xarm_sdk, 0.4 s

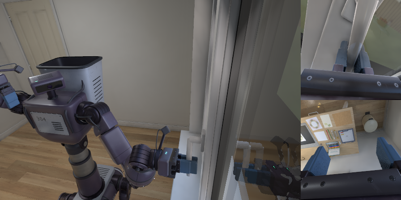R 318 46 1516, 0 0 -100, 0 100 0, 94. L 322 735 1340, 1 100 1, 94 -1 33, 17. Camera 709 730 1781, -84 -25 -47, -25 97 -7
right.set_servo_cartesian([318.0, 46.1, 1516.3, 179.9, -0.2, -180.0])
right.set_gripper_position(850)
left.set_servo_cartesian([321.8, 734.8, 1340.2, 88.3, -70.7, -178.9])
left.set_gripper_position(150)

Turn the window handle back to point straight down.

right.set_servo_cartesian([314.4, 48.1, 1516.6, 180.0, 0.0, -180.0])
left.set_servo_cartesian([283.8, 741.6, 1335.3, -67.4, -89.7, -22.2])
left.set_gripper_position(0)
